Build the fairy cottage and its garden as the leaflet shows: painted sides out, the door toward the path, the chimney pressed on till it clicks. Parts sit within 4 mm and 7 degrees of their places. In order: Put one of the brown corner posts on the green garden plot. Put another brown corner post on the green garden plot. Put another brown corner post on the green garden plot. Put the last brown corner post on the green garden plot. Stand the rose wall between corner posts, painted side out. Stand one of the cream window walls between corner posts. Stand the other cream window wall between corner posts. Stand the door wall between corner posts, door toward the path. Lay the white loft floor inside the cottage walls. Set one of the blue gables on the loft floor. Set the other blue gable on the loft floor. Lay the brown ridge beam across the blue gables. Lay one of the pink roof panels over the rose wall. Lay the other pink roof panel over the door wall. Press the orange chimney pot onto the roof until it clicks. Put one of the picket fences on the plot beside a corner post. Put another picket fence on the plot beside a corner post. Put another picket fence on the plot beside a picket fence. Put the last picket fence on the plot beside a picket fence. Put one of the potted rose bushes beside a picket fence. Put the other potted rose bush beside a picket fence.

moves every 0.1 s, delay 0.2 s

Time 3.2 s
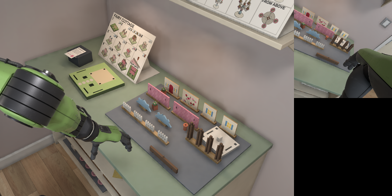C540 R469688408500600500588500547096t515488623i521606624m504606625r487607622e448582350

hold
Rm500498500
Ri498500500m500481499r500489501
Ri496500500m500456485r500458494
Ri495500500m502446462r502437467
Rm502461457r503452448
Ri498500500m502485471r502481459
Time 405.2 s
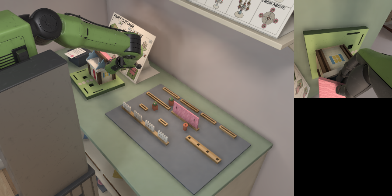C540 R451720591472517595434569469008t515533625i524554626m507557625r490543556e482641502

Rr500499506
Rr500499505
R500499498499499500500
R502498494498497501500
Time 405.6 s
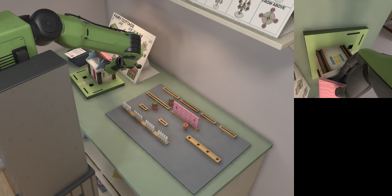C540 R451720591472517595434569469019t515529625i524563626m507563625r490540563e482642502

R503498490497495501500
R504498488497494501500
R504497488498494502500
R505498488498495502500
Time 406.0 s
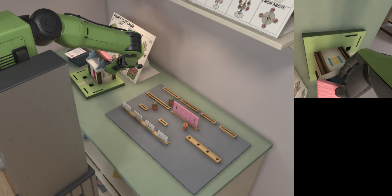C540 R452719589469519593435567464019t515530625i524563626m507563625r490540566e483640502

R506501490497498501500t500497499i500504500m500504500
R507505494496503499500
R508509499495507498500t500497500
R508510501494510497500
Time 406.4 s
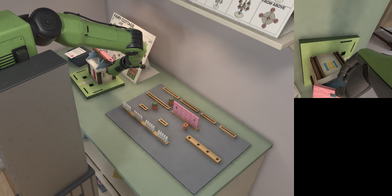C540 R454719584462522590436564458020t515529625i524564626m507564625r490540566e485637502

R510512502494513496500
R511512501494516495500
R513513499493517494500
R514512497493518495500
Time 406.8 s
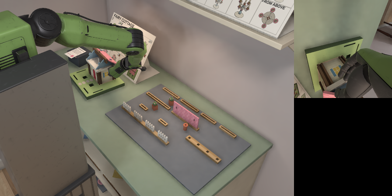C540 R458724584476530592433564461026t515526625i524567626m507567625r490540566e485637501

R515510497495518495500
R515508496496518495500
R515507494496518495500
R515506493496518495500
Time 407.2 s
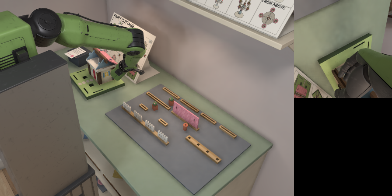C540 R465729584502540592430566474026t515526625i524567626m507567625r490540566e486637500

R515504492497518495500
R516503491498519495500
R516501490498519496500
R516500488499519496500
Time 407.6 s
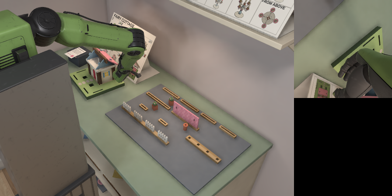C540 R473732581529543586430570489026t515526625i524567626m507567625r490540566e486636499

R516498488500518495500
R518497489501519496500
R518496490502519496500
R518495490503518496500
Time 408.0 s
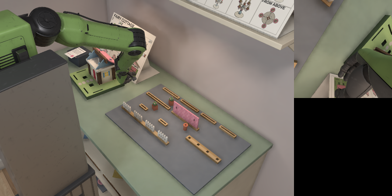C540 R481732576554541573434575507026t515526625i524567626m507567625r490540566e487636499

R518494489504518496500
R517493488504518496500
R516492487505518496500
R516491487506518496500
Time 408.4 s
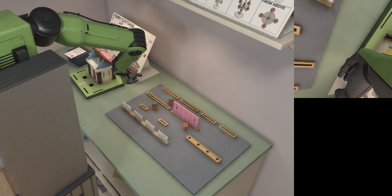C540 R489730571574535557443577527026t515526625i524567626m507567625r490540566e487636498

R517491488507518496500
R518492490507517497500
R518492492508517497500
R518492492508517497500
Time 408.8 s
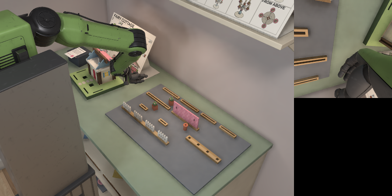C540 R497726565589526538457577547026t515526625i524567626m507567625r490540566e488636497

R517492491509517497500
R516491490509517496500
R517492491510516496500
R518493494510516497500
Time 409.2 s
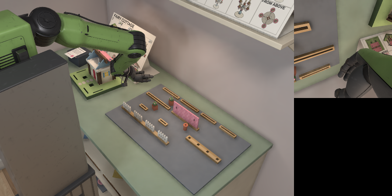C540 R505723560597519517474571565026t515526625i524567626m507567625r490540566e487638497

R519495495511516498500
R519496494511515498500
R518495492511515497500
R517495491511515497500
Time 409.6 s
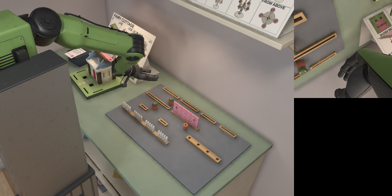C540 R513720556599515496494561579026t515526625i524567626m507567625r490540566e486641496

R516496491511515497500
R516496491511515497500
R515498490511515497500
R516499490511515497500
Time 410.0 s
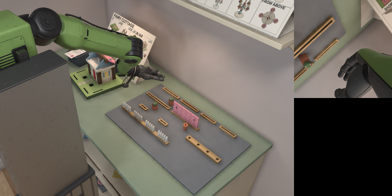C540 R520718552596513476515548587026t515526625i524567626m507567625r490540566e484644496

R516500490512515497500
R515501488512515497500
R514501487511515496500
R513501486511514496500
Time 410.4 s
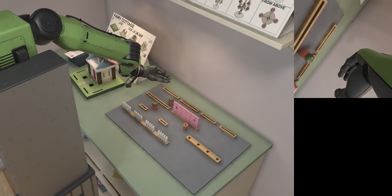C540 R527718547589515457536532587026t515526625i524567626m507567625r490540566e481648496

R511502485511514496500
R510503483511515495500
R509503483511515495500
R507503482510514495500
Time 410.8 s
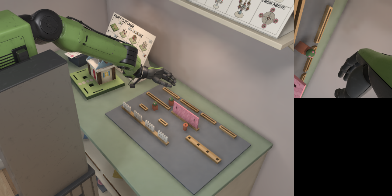C540 R532719541579519442556515581026t515526625i524567626m507567625r490540566e478652497

R505503483509513495500
R504503484508511495500
R502502487506509496500
R501502491504506497500
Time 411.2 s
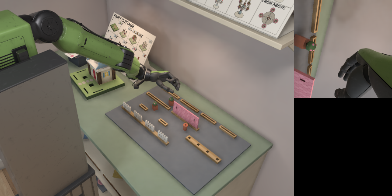C540 R535720533567524429573500569026t515526625i524567626m507567625r490540566e474656498

R500501495503504498500
hold
hold
hold
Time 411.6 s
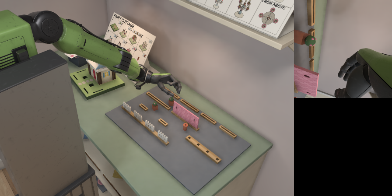C540 R535721528560527425579492561026t515526625i524567626m507567625r490540566e472657499

R500497500
R500490500e501492500
R500482500e500483500
R500477499e500477500
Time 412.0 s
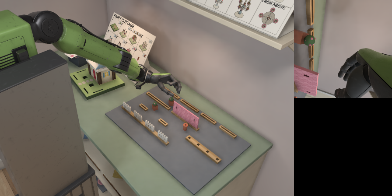C540 R535721528560527425579491560026t515526625i524567626m507567625r490540566e472657499

R500478498e500478499
R500483499e500483499
R500491500
hold
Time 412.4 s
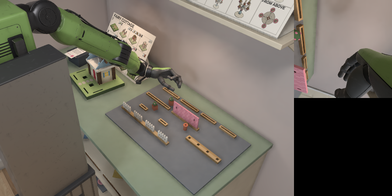C540 R536712528560527425579491560026t515526625i524567626m507567625r490540566e472649499

hold
hold
hold
R499506499501498502500
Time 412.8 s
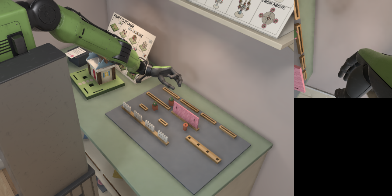C540 R536711528560527425579491560026t515526625i524567626m507567625r490540566e472647499

R500514499502497504500
R500521498503496506500
R499524499503495508500
R499524499503496508500
R499521500503498507500
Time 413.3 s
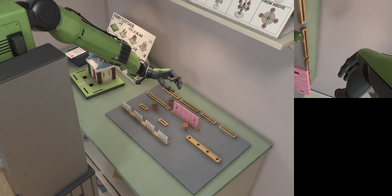C540 R536716528561532428577494563026t515526625i524567626m507567625r490540566e471648498

R500516500502500506500
R500511500502500504500
R500506500
hold
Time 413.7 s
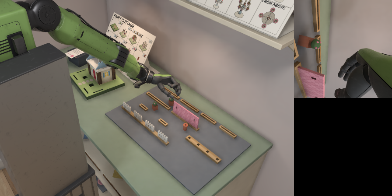C540 R535725528560540431576499565026t515526625i524567626m507567625r490540566e468651498

hold
hold
R500499500
R500498501
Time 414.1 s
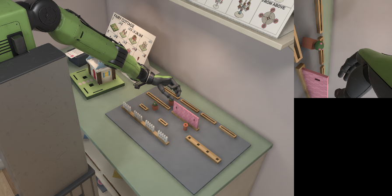C540 R536727528559542432576500566026t515526625i524567626m507567625r490540566e468651498

hold
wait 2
R500502499
R500508499e500508500
R500517500e500517500
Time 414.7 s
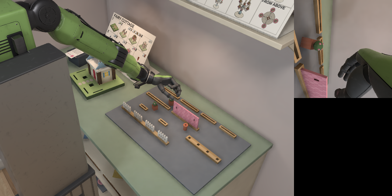C540 R536726528560542432576499566026t515526625i524567626m507567625r490540566e468651498

R500524500e499523500
R500527501e498524501
R500527501e498524501
R500523500e500522500
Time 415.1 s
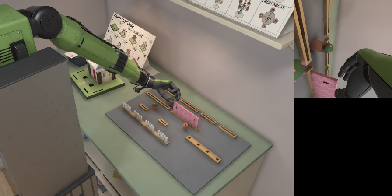C540 R536734528559542432576500566026t515526625i524567626m507567625r490540566e468657498

R500515500e502518499
hold
hold
hold
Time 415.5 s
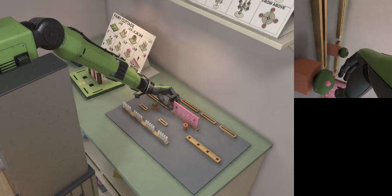C540 R536742528560542432576500565026t515526625i524567626m507567625r490540566e468667498

hold
hold
Rt500507500i500494500m500495500
hold
Rt500506500i500494500m500495500
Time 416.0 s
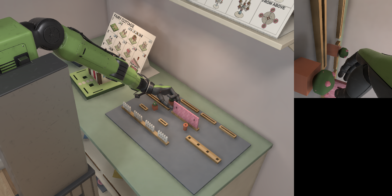C540 R536742528560542432576499566026t515526625i524567626m507567625r490540566e468667498

Rt500505500i500494500m500495500
Rt500505500i500494500m500495500
Rt500505500i500494500m500495500
Rt500505500i500494500m500495500
